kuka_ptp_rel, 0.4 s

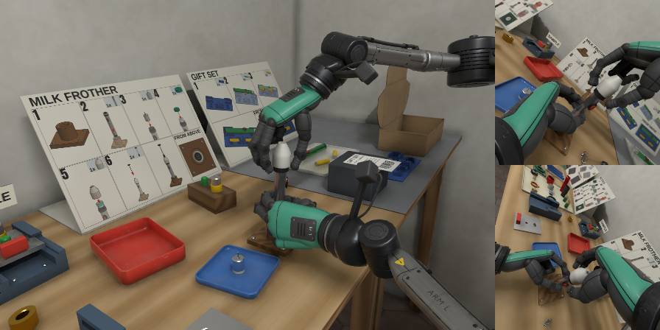R joints 79 33 -74 101 66 -59 12, 525 30 157, 7 4 -100, 58 81 7, 37, tips 15 21 124, 24 72 125, 6 73 125, -10 40 66, -21 39 60. L joints 2 19 -33 111 -52 -28 146, 523 32 86, 65 -74 -18, -76 -65 -7, 16, tips 16 -35 123, 24 -65 126, 8 -65 126, -10 -43 56, -22 -42 51. Torso joints 239. Base. Camera 196 570 383, 56 -75 -34, -81 -59 -2

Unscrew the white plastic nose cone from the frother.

R: PTP_REL {A1 0.05, A2 0.15, A3 0.09, A4 0.19, A5 0.10, A6 -0.12, A7 0.02}
R: GRIP(28.1)
R: SET_thumb({thumb_x 0.1, thumb_y 4.7, thumb_z 0.1})
R: SET_index({index_x -0.1, index_y -4.2, index_z 0.0})
R: SET_middle({middle_x 0.0, middle_y -4.2, middle_z -0.1})
L: GRIP(1.1)
L: SET_thumb({thumb_x -1.6, thumb_y 0.6, thumb_z 1.0})
L: SET_middle({middle_x -0.3, middle_y 0.9, middle_z -1.0})
